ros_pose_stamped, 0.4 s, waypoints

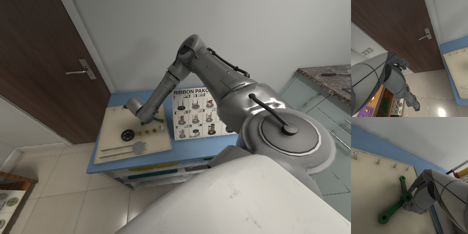R 629 -204 27, 0 0 -100, 53 -85 0, 15, tips 15 29 134, 17 74 135, 7 47 77, -11 44 68. L 583 315 464, 0 0 -100, -100 0 0, 104, tips 9 10 133, 25 -112 135, 7 -113 135, -11 -113 131. Base. Head -35 50. Camera 119 -43 641, 52 -37 -77, -57 -82 0
right_pose: {position: {x: 0.6286, y: -0.2038, z: 0.0274}, orientation: {x: 0.962, y: 0.274, z: -0.002, w: 0.000}}
right_gripper: {position: 0.0152}
right_thumb: {thumb_x: 0.0150, thumb_y: 0.0288, thumb_z: 0.1340}
right_index: {index_x: 0.0166, index_y: 0.0735, index_z: 0.1349}
right_middle: {middle_x: 0.0067, middle_y: 0.0469, middle_z: 0.0769}
right_ring: {ring_x: -0.0107, ring_y: 0.0436, ring_z: 0.0685}
left_pose: {position: {x: 0.5829, y: 0.3149, z: 0.4644}, orientation: {x: 0.707, y: -0.707, z: -0.001, w: 0.002}}
left_gripper: {position: 0.1037}
left_thumb: {thumb_x: 0.0088, thumb_y: 0.0099, thumb_z: 0.1331}
left_index: {index_x: 0.0249, index_y: -0.1125, index_z: 0.1348}
left_middle: {middle_x: 0.0065, middle_y: -0.1126, middle_z: 0.1353}
left_ring: {ring_x: -0.0113, ring_y: -0.1132, ring_z: 0.1313}
base: {forward: 0.0000, left: 0.0000, turn_left: 0.000}
head: {pan: -0.611, tilt: 0.879}

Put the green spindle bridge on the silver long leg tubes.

right_pose: {position: {x: 0.6290, y: -0.2044, z: 0.0478}, orientation: {x: 0.962, y: 0.274, z: -0.002, w: 0.000}}
right_gripper: {position: 0.0000}
right_thumb: {thumb_x: 0.0160, thumb_y: 0.0458, thumb_z: 0.1300}
right_index: {index_x: 0.0189, index_y: 0.0583, index_z: 0.1313}
right_middle: {middle_x: 0.0068, middle_y: 0.0469, middle_z: 0.0723}
right_ring: {ring_x: -0.0107, ring_y: 0.0436, ring_z: 0.0637}
left_pose: {position: {x: 0.5829, y: 0.3150, z: 0.4645}, orientation: {x: 0.707, y: -0.707, z: 0.000, w: 0.001}}
base: {forward: 0.0000, left: -0.0001, turn_left: 0.000}
head: {pan: -0.609, tilt: 0.879}
